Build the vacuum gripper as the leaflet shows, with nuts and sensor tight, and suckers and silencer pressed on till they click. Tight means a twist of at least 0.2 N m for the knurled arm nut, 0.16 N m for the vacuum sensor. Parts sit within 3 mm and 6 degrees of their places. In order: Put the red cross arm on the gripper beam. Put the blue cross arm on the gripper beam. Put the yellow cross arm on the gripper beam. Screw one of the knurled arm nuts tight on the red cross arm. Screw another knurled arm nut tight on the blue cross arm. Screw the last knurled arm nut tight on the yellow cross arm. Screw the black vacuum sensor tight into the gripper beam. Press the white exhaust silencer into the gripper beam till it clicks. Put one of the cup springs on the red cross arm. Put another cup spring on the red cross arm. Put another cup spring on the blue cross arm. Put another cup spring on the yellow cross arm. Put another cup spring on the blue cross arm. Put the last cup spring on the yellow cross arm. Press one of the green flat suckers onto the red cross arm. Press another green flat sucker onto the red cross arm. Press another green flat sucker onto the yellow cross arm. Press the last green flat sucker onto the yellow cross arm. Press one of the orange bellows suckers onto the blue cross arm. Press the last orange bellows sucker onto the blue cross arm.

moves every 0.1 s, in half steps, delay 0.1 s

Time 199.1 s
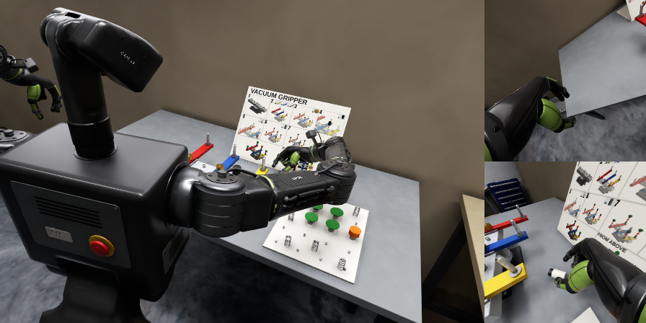C532 R543653480432571482474499596024t515520625i515573626m506544574r490540566l479540560e560606397 L359599466500600500475500403042t515481624i523424625m506424625r490460566l479461559e310585389

R500500497500500500500
hold
hold
R497510500500502500500
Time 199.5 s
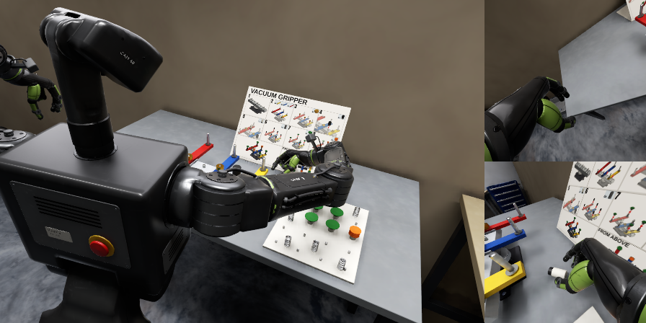C532 R542654480432571482474499597024t515520625i515573626m506544574r490540566l479540560e560606397 L359599466500600500475500403042t515481624i523424625m506424625r490460566l479461559e310585389

R494528500500504500500
R490536498500504500500
R490532498500504500500e495526494
R490524495e496526493
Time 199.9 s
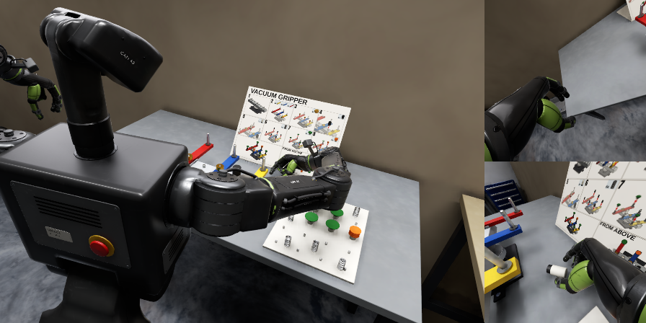C532 R541660480431571484477500597024t515520625i515573626m506544574r490540566l479540560e559610396 L359599466500600500475500403042t515481624i523424625m506424625r490460566l479461559e310585389

R490520495e497516497
R494510497
R497502497
hold
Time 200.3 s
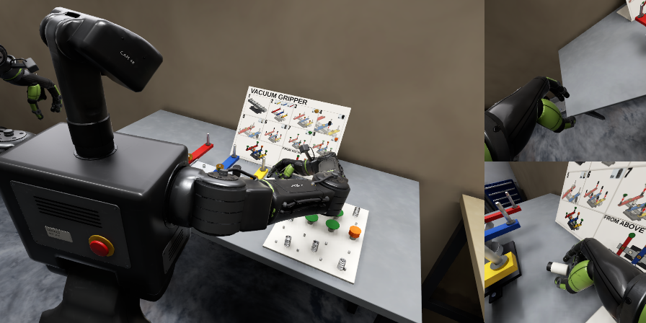C532 R539663480431571484477500597024t515520625i515573626m506544574r490540566l479540560e559612395 L359599466500600500475500403042t515481624i523424625m506424625r490460566l479461559e310585389

Rt500504500i500497500
Rt500505499i500497499
Rt500503500i500499500
Rt500503499i500497499
Rt500506499i500493499m500500499r500500498l500500498
Rt499500500i499500500r500500499l500499500
Rt500501500i499500500m500500501
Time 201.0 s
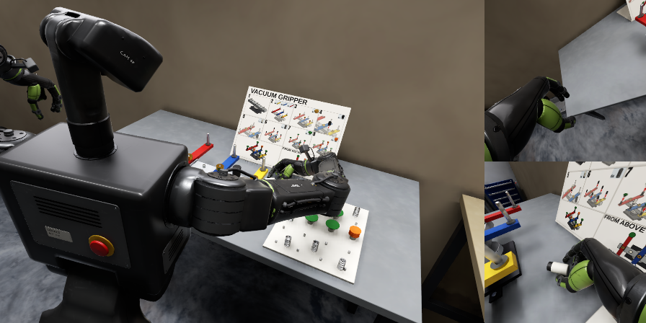C532 R539663480431571484477500597014t515527624i516567625m506543573r490540565l479540559e559612395 L359599466500600500475500403042t515481624i523424625m506424625r490460566l479461559e310585389

Rt500497501i499502501r500500501l500500501
Rt500500501i500499500
Rt500504500i500496500
Rt500505500i500495500
Rt500506500
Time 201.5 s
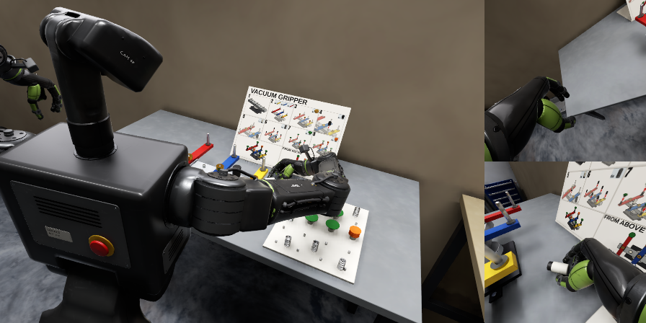C532 R539663480431571484477500597014t515527624i515568625m506543574r490540566l479539560e559612395 L359599466500600500475500403042t515481624i523424625m506424625r490460566l479461559e310585389

Ri500496500
Rt500502499i500497499
Rt501505498i501493498m500500498r500500499l500500499
Rt501510497i502489497m500500497r500500497l501500497
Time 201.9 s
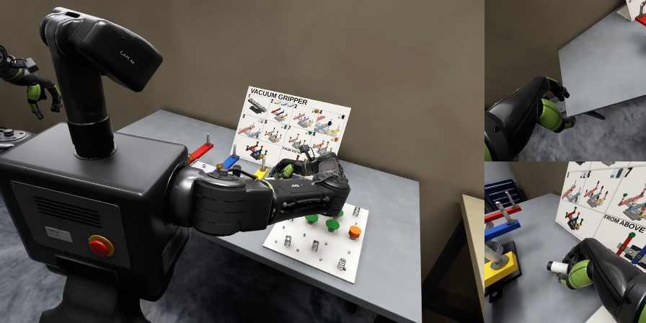C532 R539663480431571484477500597011t515529625i515566625m506543574r490540566l479539560e559612395 L359599466500600500475500403042t515481624i523424625m506424625r490460566l479461559e310585389

Rt501511497
Rt501511497m500500497r500500497
Rm500500497r500500497l500500498
Rm500500497l500500498
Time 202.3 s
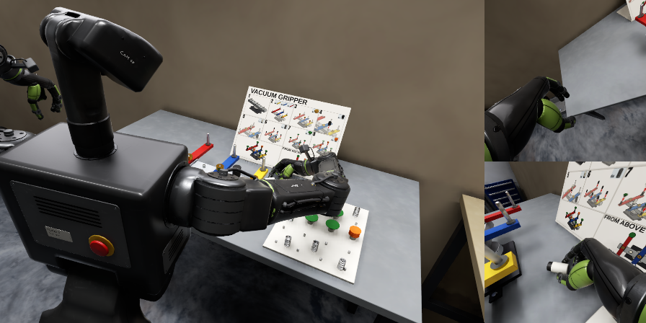C532 R539663480431571484477500597009t515530624i516565625m506543571r490540563l479539557e559612395 L359599466500600500475500403042t515481624i523424625m506424625r490460566l479461559e310585389

Ri501490497m500500497r500500497l500500498
Rm500500497r500500497l500501498
R501480499
R501454499m500500497r500501498l500501498
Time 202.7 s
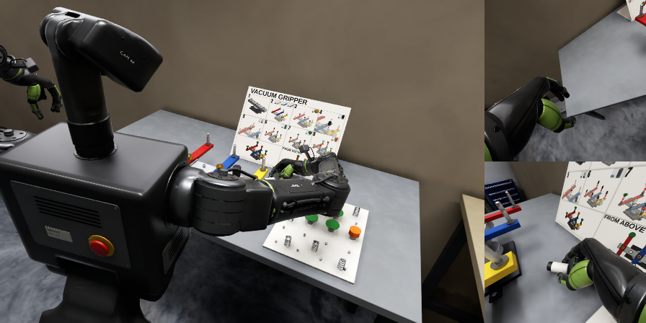C532 R539663480431571484477500597009t515530624i516565625m506544567r490540559l479540554e560612395 L359599466500600500475500403042t515481624i523424625m506424625r490460566l479461559e310585389

R506446497504496496500
R509460498510492491500
R509476498518488484500m500501498r499501499l500501498
R507484499522484480500
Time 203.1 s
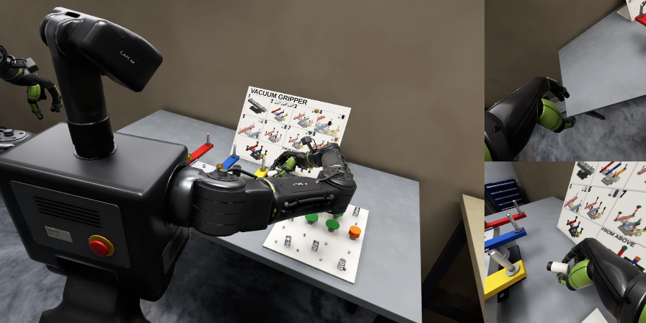C532 R541654480436575485473496596009t515530624i516565625m506544564r491541558l478541552e562608393 L359599466500600500475500403042t515481624i523424625m506424625r490460566l479461559e310585389

R506488497522482477500
R506490497524482476500r500501499
R507490496525482477500
R507492496524482478500
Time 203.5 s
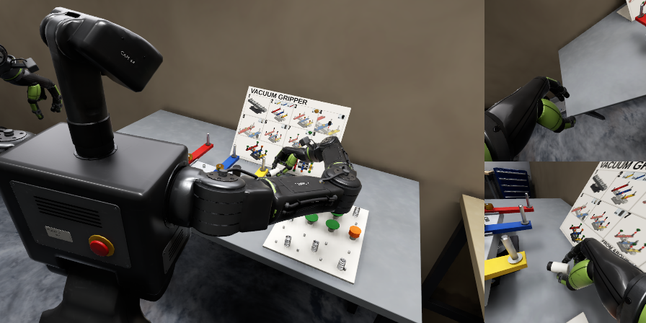C532 R543653480451587492459485590010t515530624i516565625m506545563r490542556l478542551e564606391 L359600466500600500475500403042t515481624i523424625m506424625r490460566l479461559e310585389

R507494496524482478500e509486486
R507494496525482477500e511488485
R509492495524484476500
R509494495522484477500
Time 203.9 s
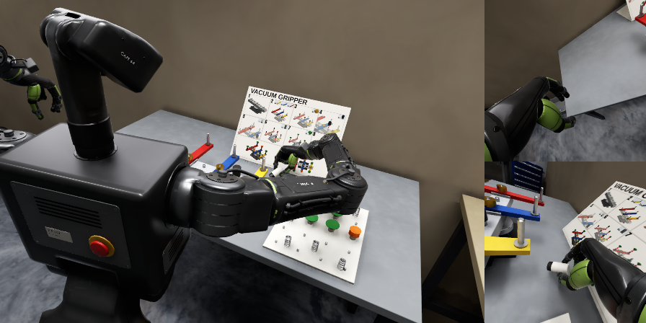C532 R545652480468595503444478580010t515530624i516565625m506545563r490542556l478542551e566604387 L359600466500600500475500403042t515481624i523424625m506424625r490460566l479461559e310585389

R509494495524482478500
R509496495524482478500
R510494496524482476500
R510494496524482476500
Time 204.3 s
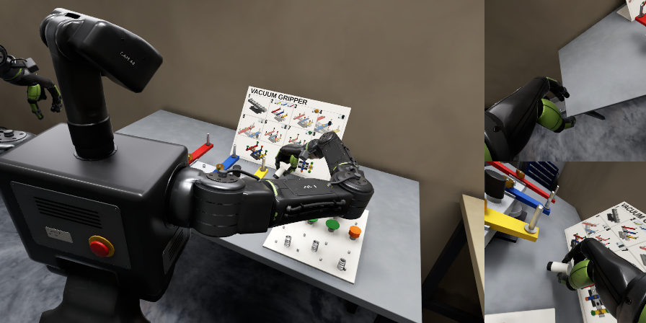C532 R548651480483597517431476568010t515530624i516565625m506545563r490542556l478542551e567604384 L359599466500600500475500403042t515481624i523424625m506424625r490460566l479461559e310585389

R509494495524482478500
R509496495524482478500
R510496493522482477500
R510496493524482476500
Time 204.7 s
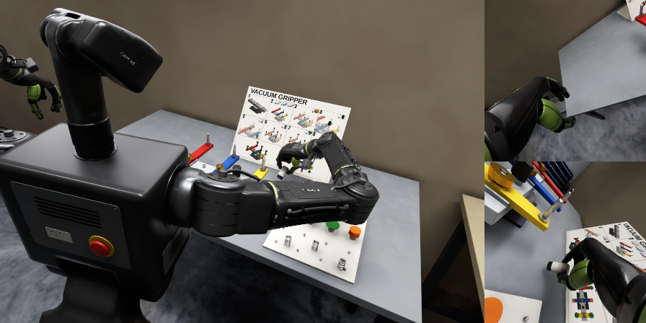C532 R550651480496594533418479553010t515530624i516565625m506545563r490542556l478542551e569605380 L359599466500600500475500403042t515481624i523424625m506424625r490460566l479461559e310585389

R509496495525482477500
R509498495524482478500
R509500495524482478500
R509500495522484477500e505498479
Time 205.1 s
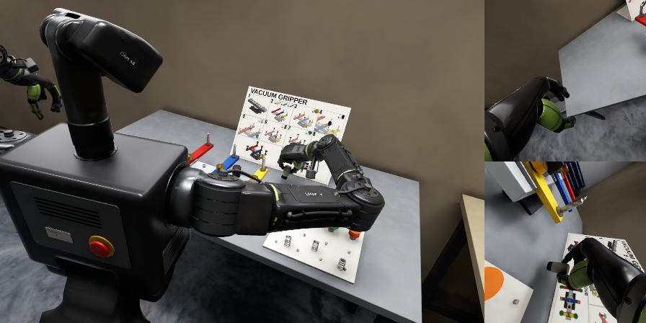C532 R553650480507587549409485538010t515530624i516565625m506545563r490542556l478542551e570606375 L359599466500600500475500403042t515481624i523424625m506424625r490460566l479461559e310585389

R507502496522484477500e505496482
R507502496525482477500
R507508493521484481500
R507508496516488485500
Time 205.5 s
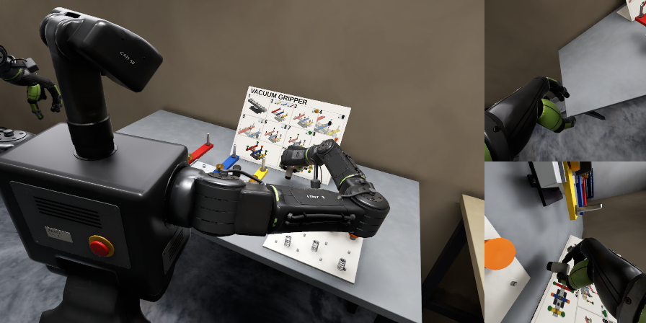C532 R555651479514575565403496525010t515530624i516565625m506545563r490542556l478542551e571606371 L359600466500600500475500403042t515481624i523424625m506424625r490460566l479461559e310585389

R507516499509494492500
R507530499503498497500
R504524499
R501510499
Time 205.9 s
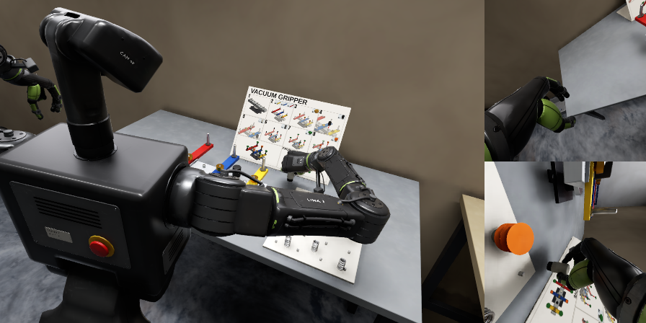C532 R556656479515571569402500520010t515530624i516565625m506545563r490542556l478542551e570609371 L359599466500600500475500403042t515481624i523424625m506424625r490460566l479461559e310585389

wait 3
R499498499
hold
R499498499
hold
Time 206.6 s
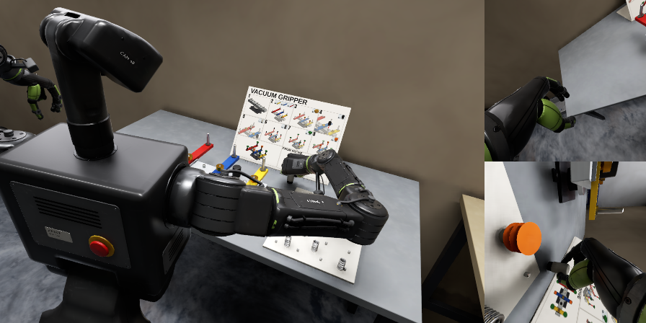C532 R556656479515570569402500520010t515530624i516565625m506545563r490542556l478542551e570609371 L359599466500600500475500403042t515481624i523424625m506424625r490460566l479461559e310585389

R499498499
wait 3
R500500497t502511497r500501499
R500504497
R500506500
R500504500
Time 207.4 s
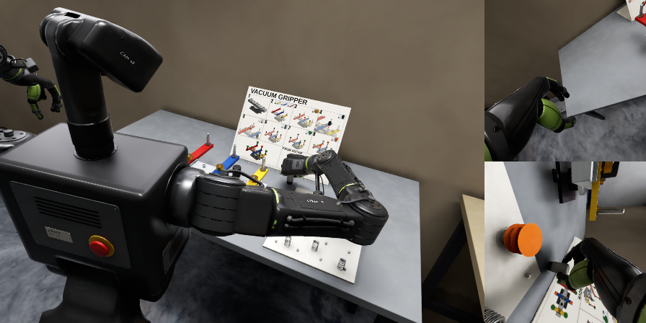C532 R556657479515570569402500520010t516530624i516565625m506545563r490543556l478542551e570609371 L359599466500600500475500403042t515481624i523424625m506424625r490460566l479461559e310585389

R500504500
hold
R499502499
R500498497
